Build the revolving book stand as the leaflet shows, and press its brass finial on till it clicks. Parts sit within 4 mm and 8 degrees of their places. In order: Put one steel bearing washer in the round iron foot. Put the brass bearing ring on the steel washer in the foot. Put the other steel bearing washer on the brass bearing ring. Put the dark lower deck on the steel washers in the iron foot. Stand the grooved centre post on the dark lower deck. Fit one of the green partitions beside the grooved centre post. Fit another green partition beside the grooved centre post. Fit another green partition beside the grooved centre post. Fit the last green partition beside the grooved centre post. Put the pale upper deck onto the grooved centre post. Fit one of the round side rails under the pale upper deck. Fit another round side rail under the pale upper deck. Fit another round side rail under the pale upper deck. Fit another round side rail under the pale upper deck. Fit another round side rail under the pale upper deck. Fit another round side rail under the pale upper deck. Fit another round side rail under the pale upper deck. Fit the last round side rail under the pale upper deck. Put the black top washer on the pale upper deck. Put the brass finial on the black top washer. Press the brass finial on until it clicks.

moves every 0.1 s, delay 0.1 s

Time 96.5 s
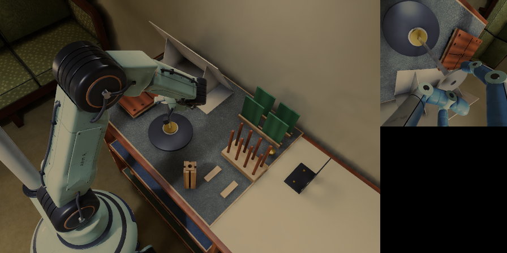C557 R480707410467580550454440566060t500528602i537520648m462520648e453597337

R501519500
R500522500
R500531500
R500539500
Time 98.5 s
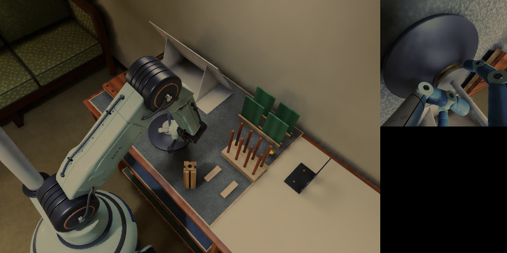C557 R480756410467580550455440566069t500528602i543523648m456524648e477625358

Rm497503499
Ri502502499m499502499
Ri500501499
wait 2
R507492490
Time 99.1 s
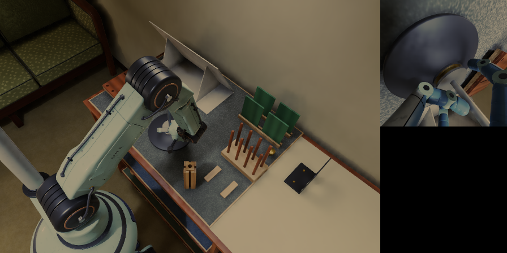C557 R480756410467580550455440566075t500528602i547527647m453527647e477625358

R511482479
R500475472499501502500
R483474470497502504500
R468475473494503506500
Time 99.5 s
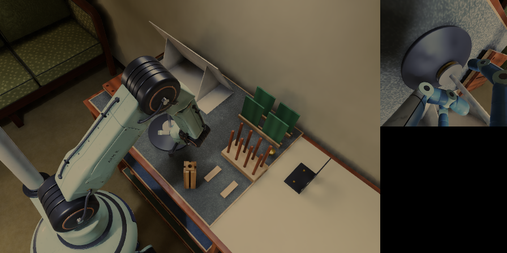C557 R481748401466580550457440567075t500528602i547527646m453527647e476619351

R460478478492503508500
R456478485491504508500
R455478493489505508500
R458477509488506508500
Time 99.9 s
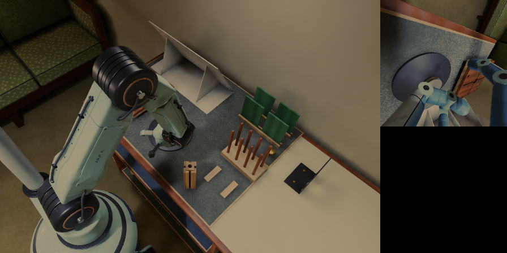C557 R462737392460582542469445578075t500528602i547527646m453527647e462604345

R464477525486506508500
R473480539485507506500
R482484547484509504500
R488489552484511502500
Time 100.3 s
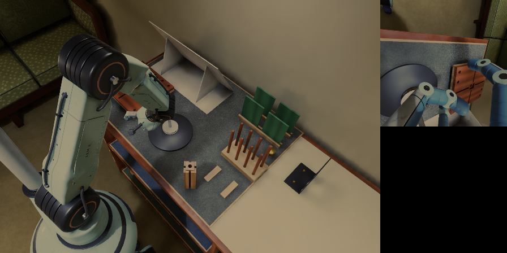C557 R450729404457585530480459589075t500528602i547527646m453527647e452601347

R492493553484513500500
R496498553485514497500
R499501553486516495500
R500505553487518494500
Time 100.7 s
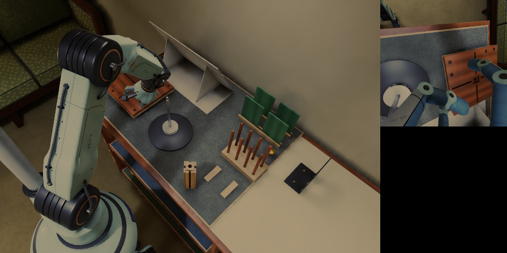C557 R447727429465593514501485599075t500528602i547527646m453527647e445608362

R502509553488519492500
R504512553491520490500
R506514552493521489500
R507515550496521488500
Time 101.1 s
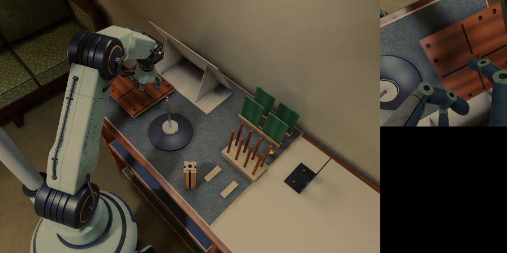C557 R449732452481598507528498596075t500528602i547527646m453527647e442622378

R507517549498521488500
R508519549501522489500
R509520549503521489500
R509519548504520490500
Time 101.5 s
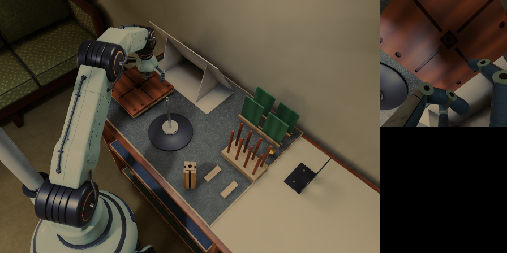C557 R453739471498600508553494585075t500528602i547527646m453527647e439635388

R508518546505518491500
R507516538505514493500
R506512528504509495500
R504507515503505498500
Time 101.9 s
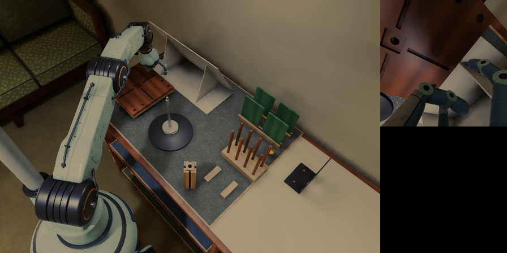C557 R456746489512599512570483570075t500528602i547527646m453527647e435659398

hold
hold
hold
R502514501
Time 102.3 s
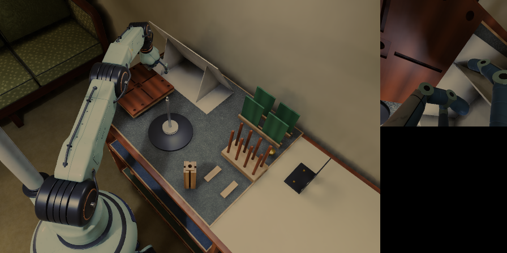C557 R457747491513598513571481567075t500528602i547527646m453527647e435666399

R504527501500501500500
R502529500
R498522497
R492511493
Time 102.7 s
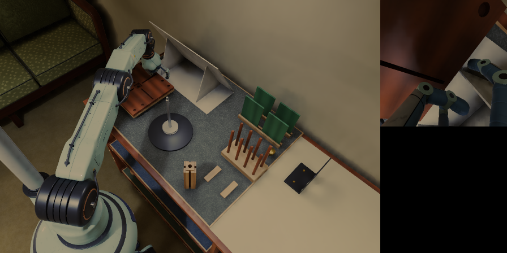C557 R457757491513598513572481567075t500528602i547527646m453527647e435673400

R487503489
R483500485
R481500482m500498499
R481498482i500494500m501494499
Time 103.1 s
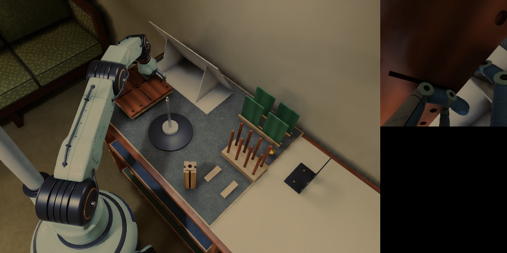C557 R452759486514598513572481567078t500528602i547531646m453530647e434663399

R484497485i500490500m501491498
R490492492i499487500m501489498
R495489496i498487500m501489499
R492491493i497491500m500492500
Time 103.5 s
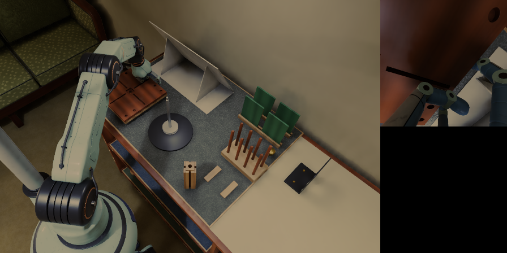C557 R447756482514598513572481567074t500528602i548524647m453524645e431654397

R486495487i497497500m500498502
R481498482i497503500m501503503
R480499481i497509499m503509502
R481499482i499512498m503512501
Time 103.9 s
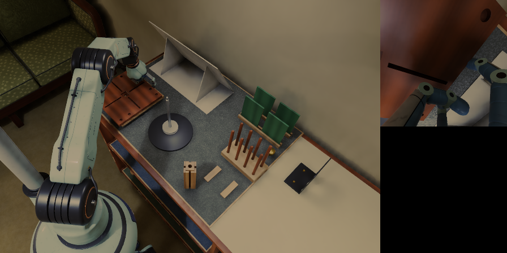C557 R440755475514598513572481567074t500528602i545526647m453527648e428644394

R484500485i501511498m502511499
R490500491i504505499m500504498
Ri506496501m498494498
Ri506487502m495487498
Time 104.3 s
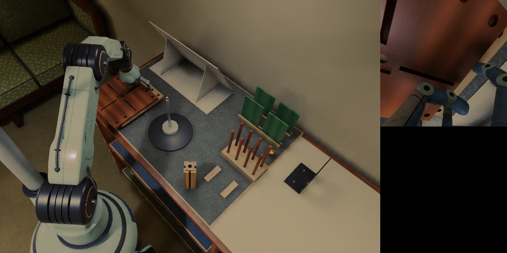C557 R435755471514598513572481567081t500528602i548536645m455536646e425641393

Ri501484502m497486498
hold
R498501498
R496502496i495505499m502504502
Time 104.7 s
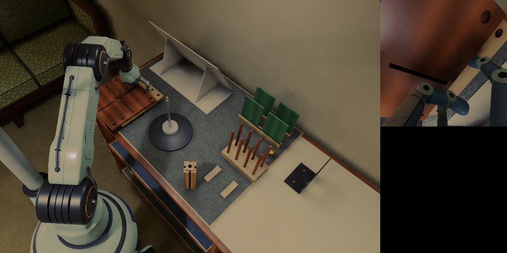C557 R435755471513598513572481567076t500528602i550523647m452524645e426641393

R494502495i493509498m506506503
R494501495i492511497m510507503
Ri494507497m508504503
R499500499i498500499m505498502
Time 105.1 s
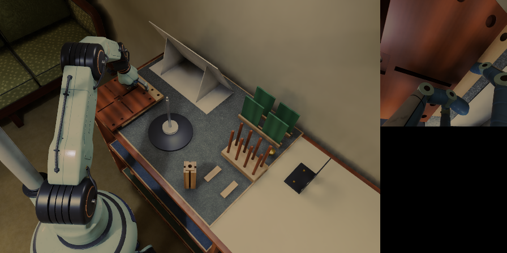C557 R433755469514598513572481567075t500528602i542534645m457533647e425639392

Ri504495501m498492501
Ri505493502m494487498
R499501499i508489503m490489497
R496501496500500500500i506487502m487492495
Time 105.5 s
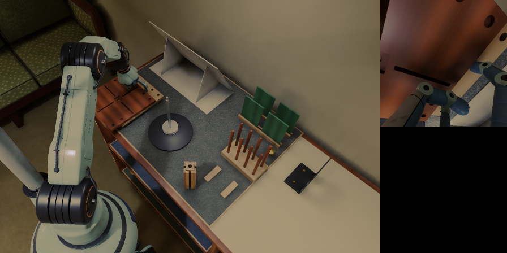C557 R433755469514598513572481567074t500528602i545530646m455527648e424639392

R493501493i506487502m488493495
R494501495i503490501m494498496
Ri498496501m502503500
R499502499i492503499m512509504
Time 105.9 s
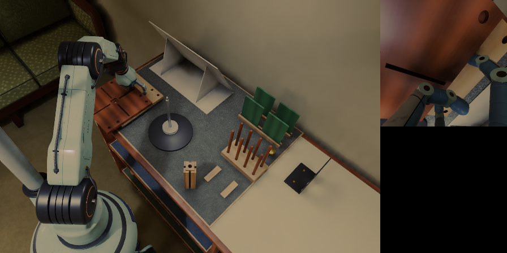C557 R432755467514598514572480567080t500528602i552521648m445522643e423638391

Ri489509498m513508505
R500501499t500500499i491511498m507503503
R501499500t500500498i492511496m501498500
R501496501i500504499m498496500
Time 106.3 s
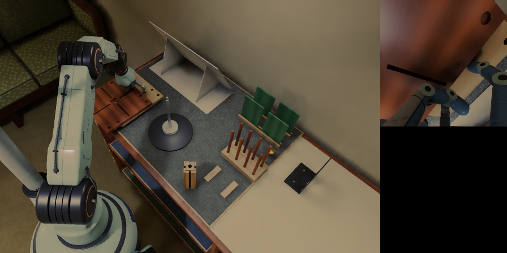C557 R431755467514598513572481567074t500528601i541532646m455529647e423638391

R501495501i504497501m498498500
R501495501t500500501i506494502
hold
R500498500t500500502i502497501
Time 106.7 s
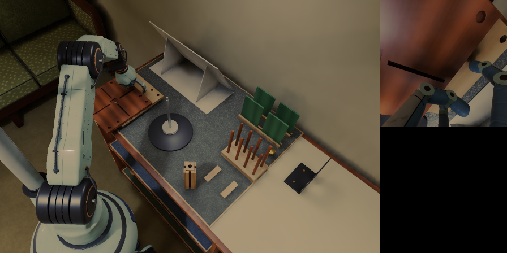C557 R432753467514598513572481567075t500528601i546529646m453527647e424637391

R500499500
hold
R500498500
R501486501
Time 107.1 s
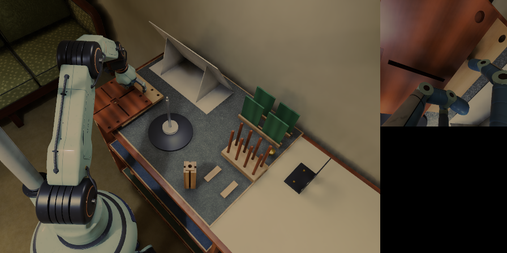C557 R432753467514598513572481567076t500529602i547527647m453527647e424637391

R502474502
R501471501
R500474500
R500485500
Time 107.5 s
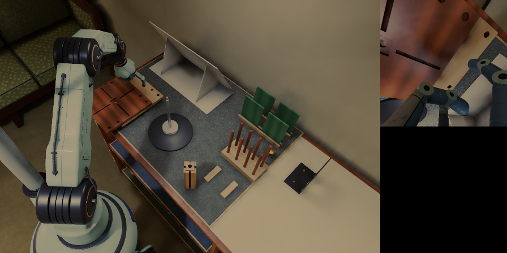C557 R432741468514598513572481567075t500528603i547527647m453527647e424630387

hold
hold
hold
Rt500496511i511506500m489507500
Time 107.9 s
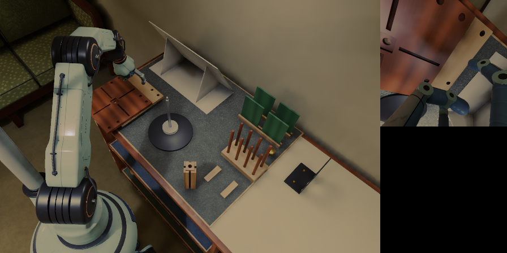C557 R432740468514598513572481567076t500529602i547527647m453527647e424630387

Rt500484527i507504501m493504501
Rt500482527i507504501m493504501
Rt500478525i505503501m495503501
Rt500482515i506503500m495503500
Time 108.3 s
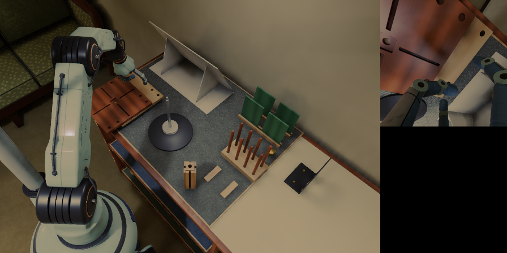C557 R432740468514598513572481567078t500510633i556533648m444533648e424630387

Rt500489507i506503500m494503500
Ri506503500m494503500
Ri506503500m495503500
Rt500499501i506503499m494503499
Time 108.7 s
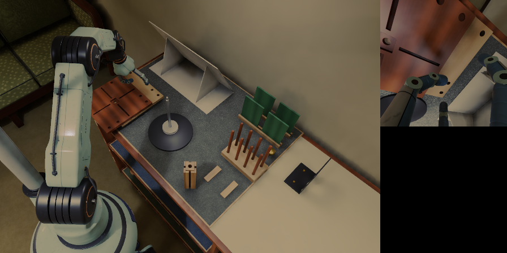C557 R432740468514598513572481567083t500499640i564537648m436537648e424630387

Rt500497504i506504499m494504499
Rt500495506i505503499m494504499
Rt500494505i503502499
hold
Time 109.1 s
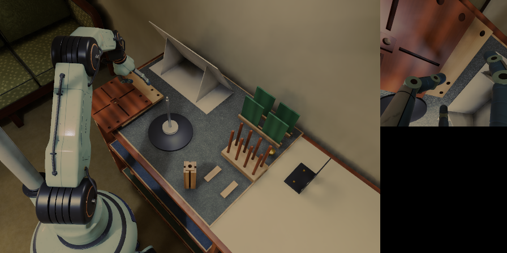C557 R432740468514598513572481567096t500495645i571541647m429541647e424630387

B494498500
B484494500
B472490499
R498497496 B461486499
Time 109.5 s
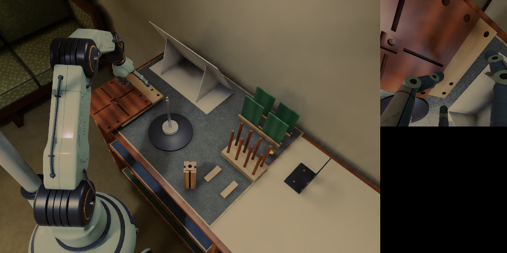C557 R431741465514598513572481567099t500492646i571541647m429541647e422630384

B453483500
B446481500
B441479499
B439478499
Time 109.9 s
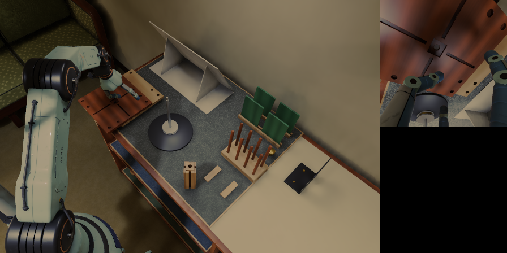C557 R420740444514598513572481567099t500492646i571541647m429541647e413630366

B440478499
B443479499
B447481499
B454484500
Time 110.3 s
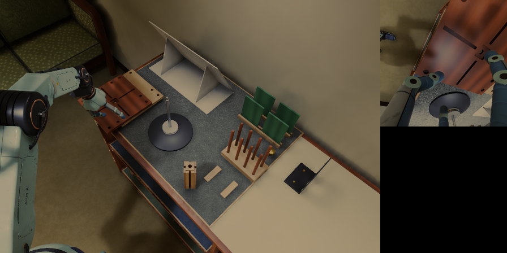C557 R407740416514598513572481566099t500492646i571541647m429541647e398630335

B462487500
B472490500
B483494499
hold
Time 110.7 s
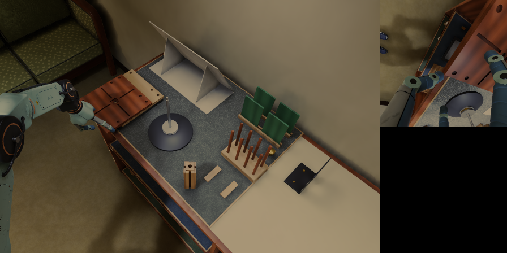C557 R401739403514598513572480566099t500492646i571541647m429541647e392630323

hold
hold
hold
hold
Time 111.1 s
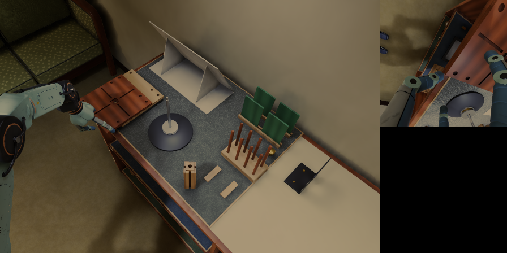C557 R402740404514598513572481566099t500492646i571541647m429541647e392630323

hold
hold
R496502501496493496500
R492504502492485491500
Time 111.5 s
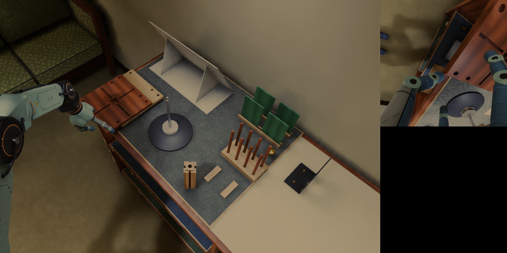C557 R401740404516598511569481570099t500492646i571541647m429541647e391631324

R489505503489479488500
R488505503488476486500
R489505502487475485500
R489505502486476484500
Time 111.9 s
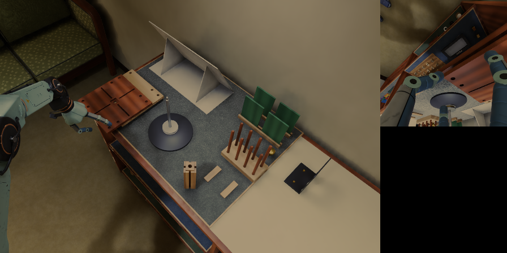C557 R397742405530595504542483589099t500492646i571541647m429541647e386636327

R489505502485475484500
R489505502485476484500
R490505502486476484500
R491505502486477484500
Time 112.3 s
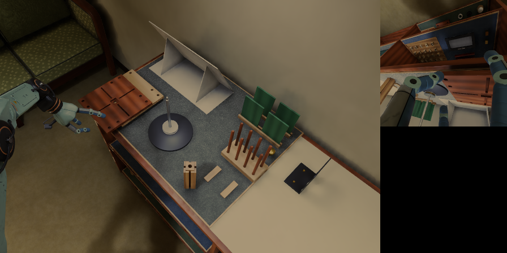C557 R393744405551586499504499600099t500492646i571541647m429541647e376646331

R491505502485477483500
R490505502484477483500
R490505502484477482500
R491504502485478482500
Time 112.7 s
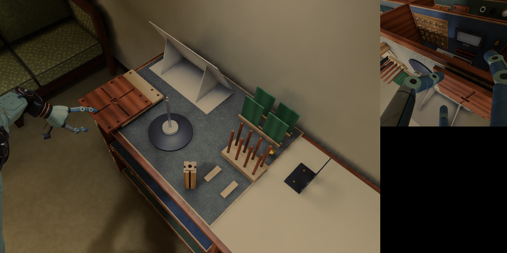C557 R390745406571571502472525593099t500492646i571541647m429541647e367656332

R492505502485479482500
R492505502485479481500
R492506503485480480500
R492505504485480479500
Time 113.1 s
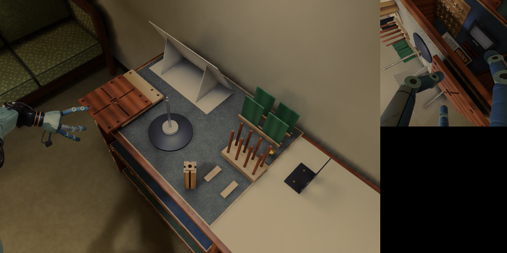C557 R386747408586548515456558568099t500492646i571541647m429541647e358667332

R493505505486480478500
R494505506486481478500
R495506506486482477500
R495506507487482476500
